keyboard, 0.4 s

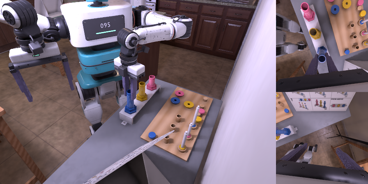R -308 379 478, 0 100 0, -89 0 -46, 128. L -36 489 592, 0 100 0, 74 0 -67, 31. Base. Camera 626, 0 62 78, 100 0 0

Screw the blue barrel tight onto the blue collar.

L> z15
